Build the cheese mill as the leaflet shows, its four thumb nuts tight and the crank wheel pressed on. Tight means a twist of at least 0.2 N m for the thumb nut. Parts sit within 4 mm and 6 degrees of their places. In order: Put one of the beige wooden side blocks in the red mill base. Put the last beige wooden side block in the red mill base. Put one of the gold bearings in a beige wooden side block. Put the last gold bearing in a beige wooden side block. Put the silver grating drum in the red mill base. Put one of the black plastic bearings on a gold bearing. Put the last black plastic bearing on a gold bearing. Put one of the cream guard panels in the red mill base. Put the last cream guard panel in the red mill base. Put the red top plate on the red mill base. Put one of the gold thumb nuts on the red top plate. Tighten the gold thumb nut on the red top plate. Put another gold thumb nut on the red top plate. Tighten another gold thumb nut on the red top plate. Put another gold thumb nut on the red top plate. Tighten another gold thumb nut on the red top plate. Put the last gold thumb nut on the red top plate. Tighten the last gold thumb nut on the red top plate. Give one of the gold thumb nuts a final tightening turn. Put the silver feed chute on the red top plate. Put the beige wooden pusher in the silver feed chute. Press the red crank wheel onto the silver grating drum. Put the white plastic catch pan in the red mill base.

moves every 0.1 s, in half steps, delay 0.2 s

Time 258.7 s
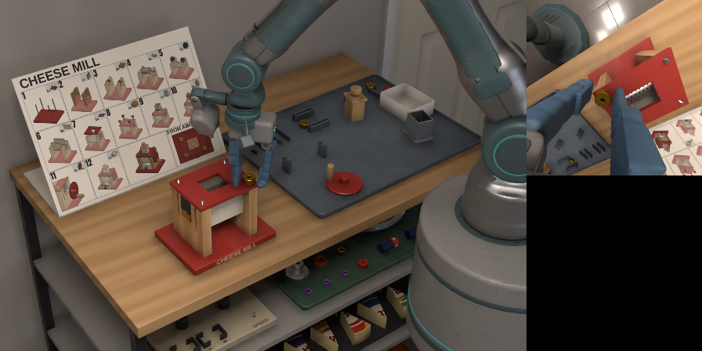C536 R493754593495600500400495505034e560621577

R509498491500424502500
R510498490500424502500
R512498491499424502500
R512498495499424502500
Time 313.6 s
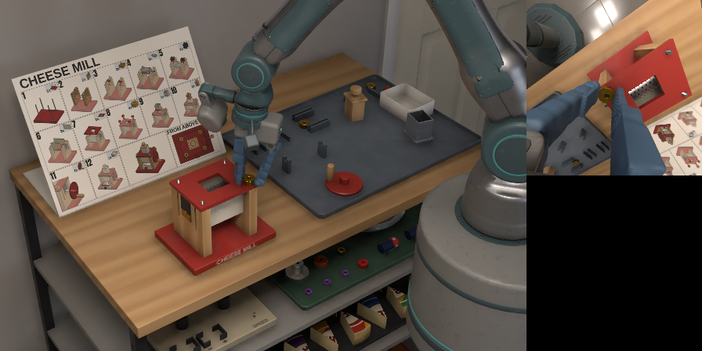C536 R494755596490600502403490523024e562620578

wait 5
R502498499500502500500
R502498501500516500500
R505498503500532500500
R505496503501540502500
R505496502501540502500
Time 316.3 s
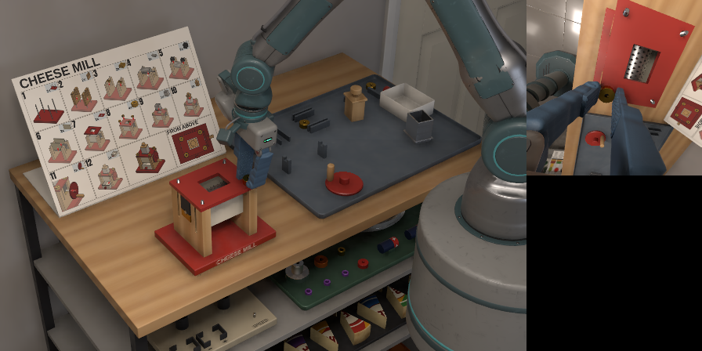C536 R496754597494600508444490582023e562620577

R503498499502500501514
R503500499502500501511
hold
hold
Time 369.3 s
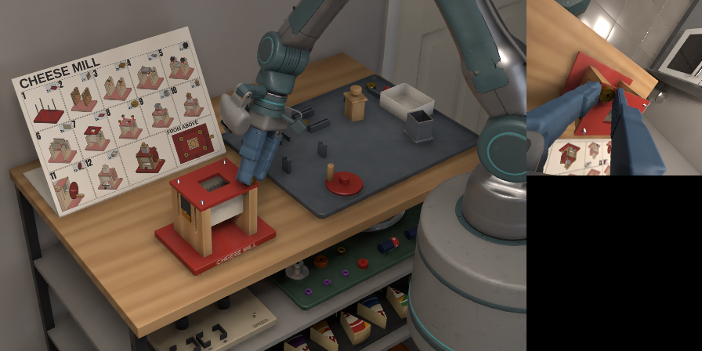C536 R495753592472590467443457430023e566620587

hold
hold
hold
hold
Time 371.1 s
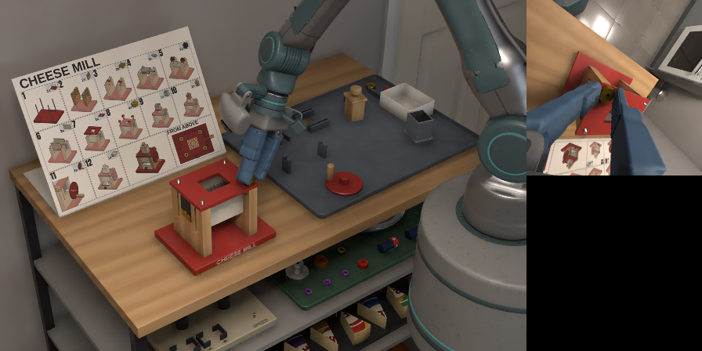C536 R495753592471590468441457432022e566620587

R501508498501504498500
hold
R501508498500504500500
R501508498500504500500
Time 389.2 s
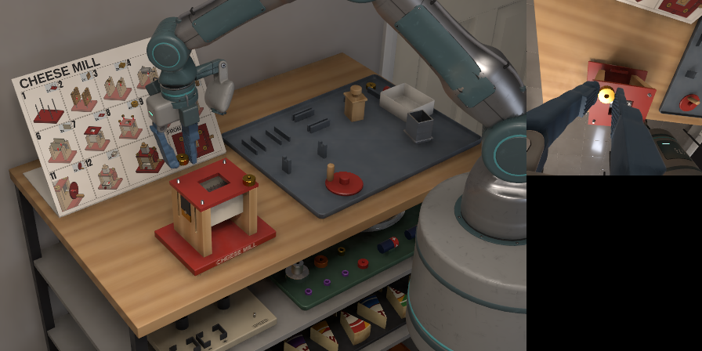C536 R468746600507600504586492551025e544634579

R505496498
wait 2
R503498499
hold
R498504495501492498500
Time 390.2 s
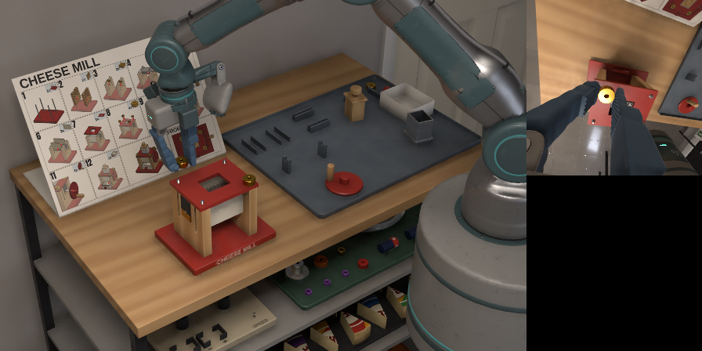C536 R466749598507600505580491560025e542636578

R501504496499492502500
hold
hold
hold
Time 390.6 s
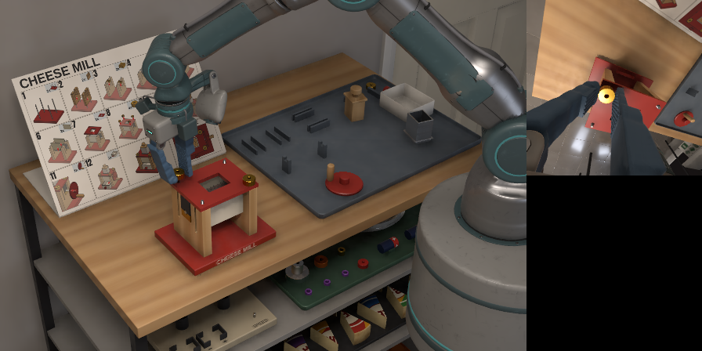C536 R465752596506600506573491568025e541637578

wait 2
R503500500
R503502500
R503502500
R504500498
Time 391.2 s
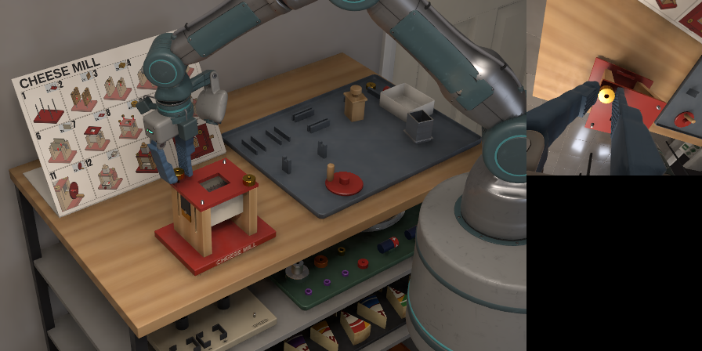C536 R465752596506600506573492568025e541637578

R504502498
hold
R503500500
hold
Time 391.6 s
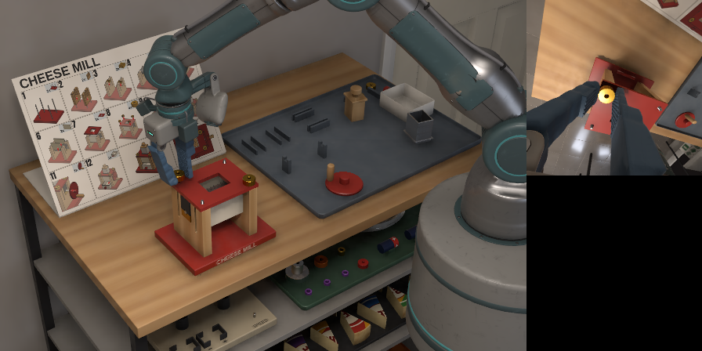C536 R466753596506600506573492568025e541637578

R503498500
hold
R501500498
hold
hold
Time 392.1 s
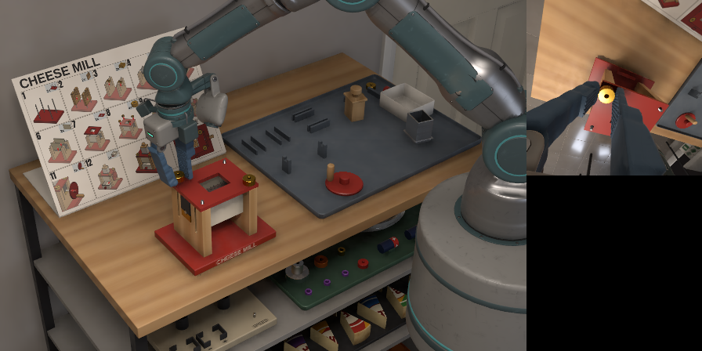C536 R465753596506600506573492568025e541638578

R504498498
hold
R504500498
hold
R503496500
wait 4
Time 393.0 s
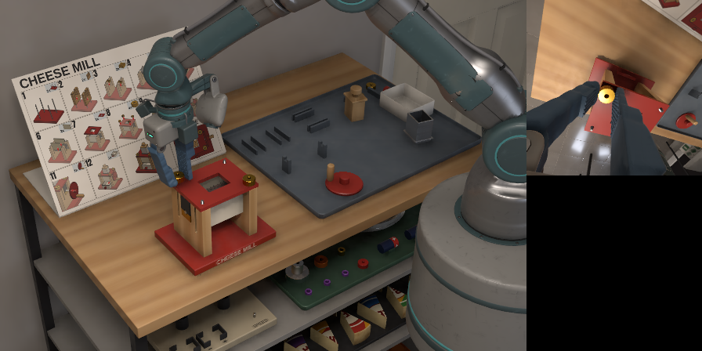C536 R465753596506600506573492568025e541638578

hold
hold
R504498498
hold
hold
R503498500
R503500500
hold
R503496500
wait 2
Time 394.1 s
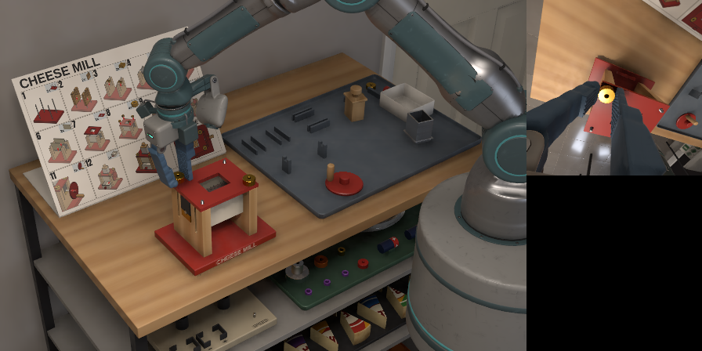C536 R465754597506600506573491568025e540638578

hold
hold
hold
R503498500
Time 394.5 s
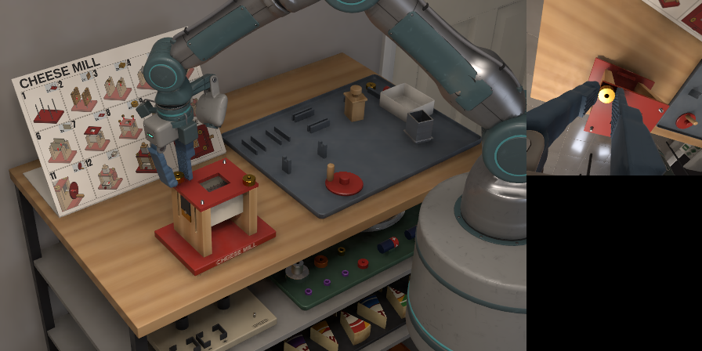C536 R465753596506600506573492568025e541638578

hold
R504500501
hold
R504500501
hold
R503500500
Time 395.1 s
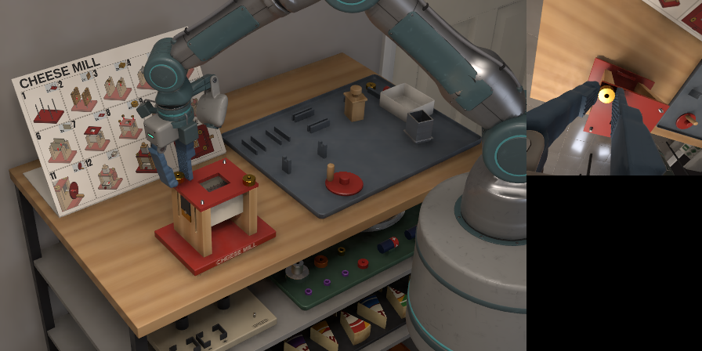C536 R465754597506600506573492568025e540638578

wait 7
R504500498500504500500
R505500497500520500500
R505500497500534500500
R507500495500540500500
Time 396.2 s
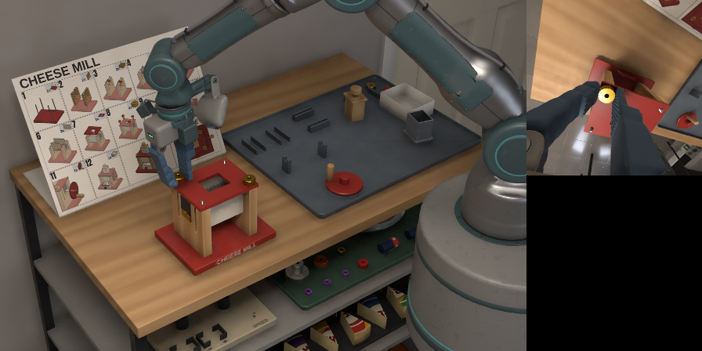C536 R466754596506600505577492564025e540638578

R506498494500540500500
R506500494500542500500
R504500495500542500500
R504498495500542500500
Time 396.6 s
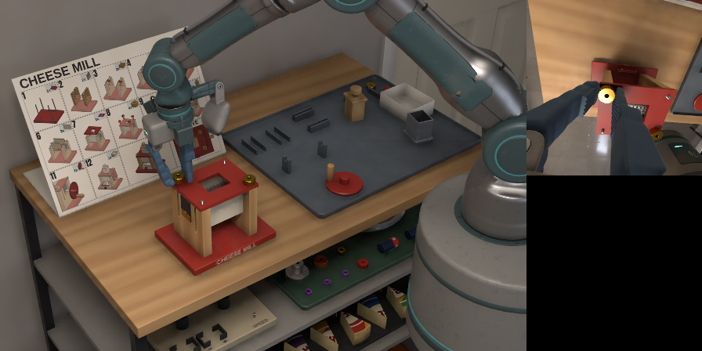C536 R466754595508600503592492539025e540638578

R504498495500540500500
R503500495500540500500
R503500494500542500500
R502498494500542500500
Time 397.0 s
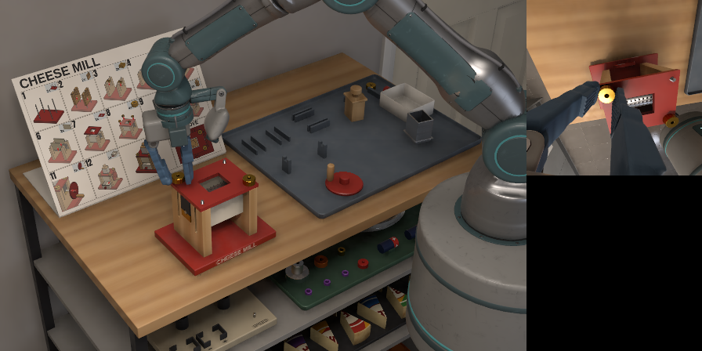C536 R466754594508600501599492511025e540638578

R502498496500540500500
R502498496500540500500
R501498496500540500500
R501500496500542500500
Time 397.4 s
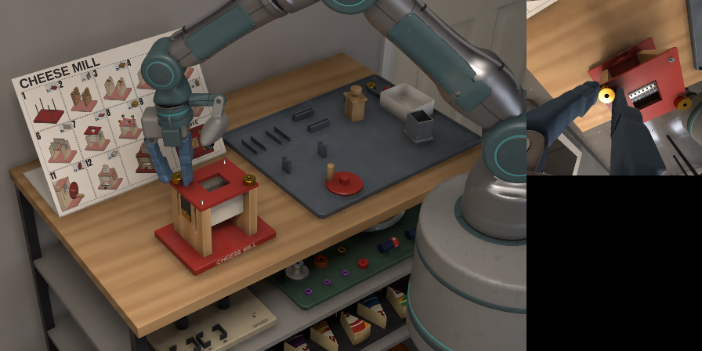C536 R466754593508600499598492481025e540639579

R501498496500542500500
R500498496500540500500
R500498496500540500500
R500500496500540500500
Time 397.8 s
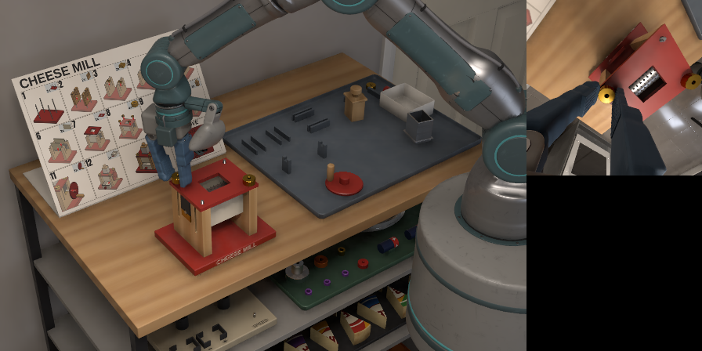C536 R465754593508600496588491453024e540639579

R501498497500540500500
R500498497500540500500
R500498497500542500500
R500498497500542500500
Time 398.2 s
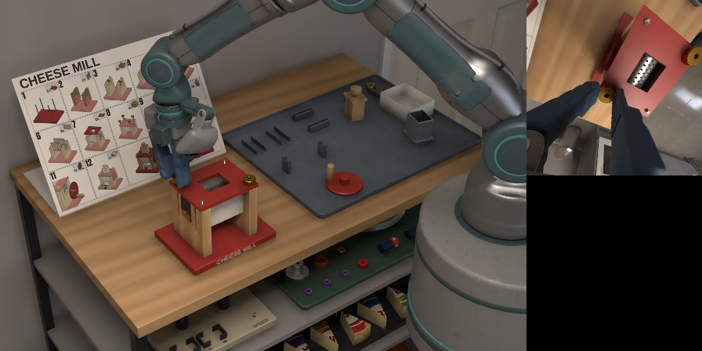C536 R465754592506600494571491430025e540639579

R500498497499540502500
R498500499499540502500
R498498499500540500500
R498498499500540500500
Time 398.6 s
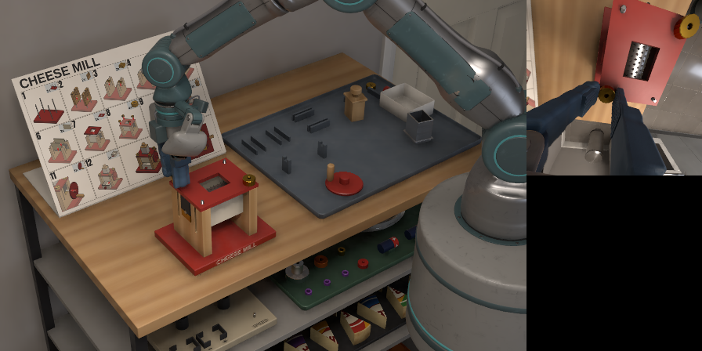C536 R464754591504600492547491412025e540638580

R498500499500540500500
R498498499500540500500
R498498500500542500500
R498500500500542500500
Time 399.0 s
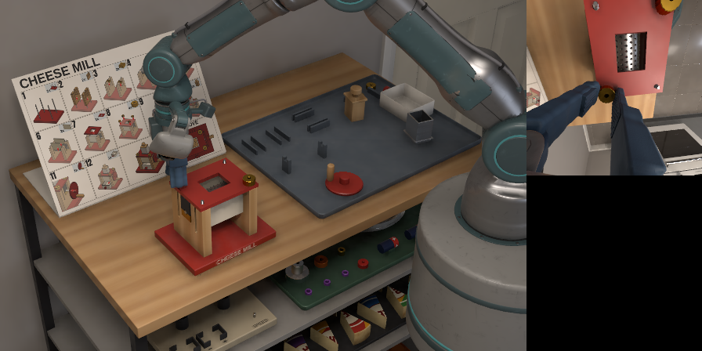C536 R463754591502600492520491402025e540638580

R498498500500540500500
R498498502500540500500
R498498502500540502500
R498500502500540502500
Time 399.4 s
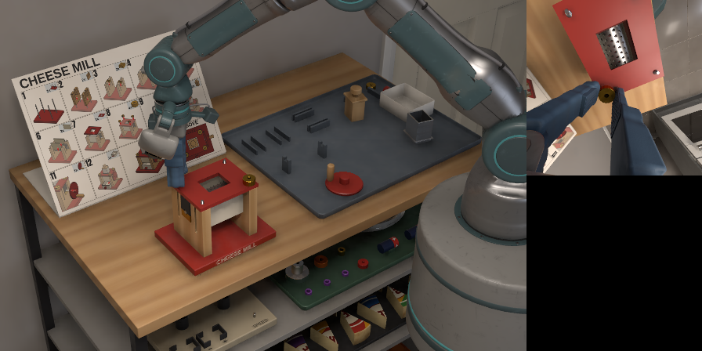C536 R462754591500600491490491401024e541638580

R498498502500540500500
R499498502500540500500
R499500503500540500500
R499500503500540500500
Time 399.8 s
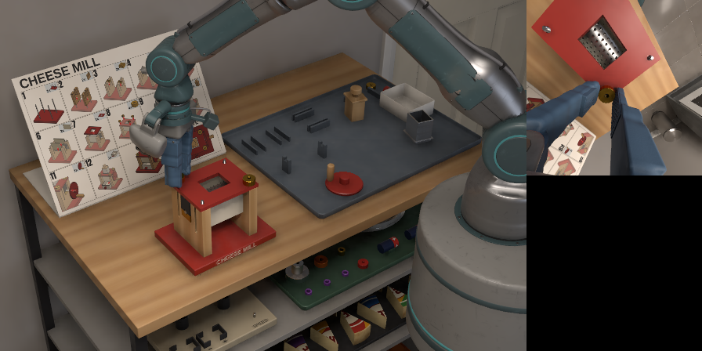C536 R461754592497600492461491408025e541638580

R499498503500540500500
R499498503501540502500
R501498504501540502500
R500498506500540500500
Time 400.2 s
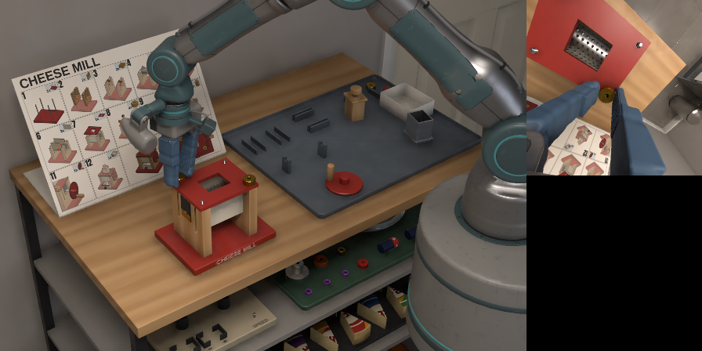C536 R460754592495600493436491423025e541637580

R500498506500540500500
R500498506500540500500
R501498506502540501500
R501498506502540501500
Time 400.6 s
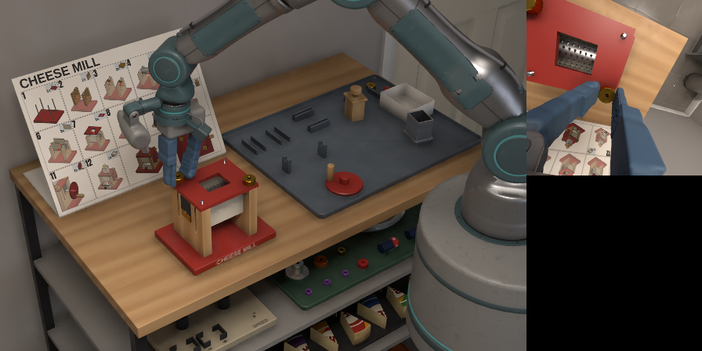C536 R460754593493600495417492445025e542637580

R502498505500536500500
R503498503500522500500
hold
hold
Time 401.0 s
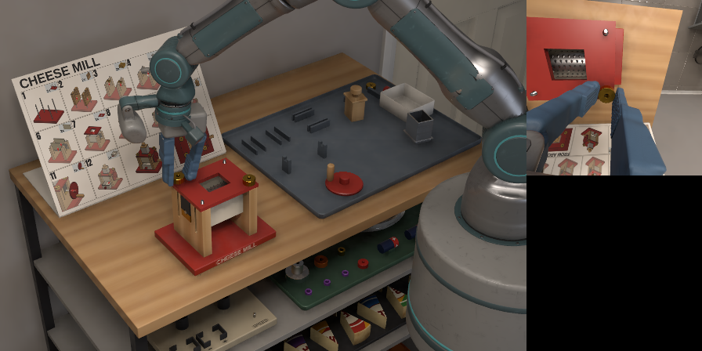C536 R459754594492600497406492467025e542637579

R503498503500520500500
R503498505500542500500
R502498507500554500500
R503498507502554500500
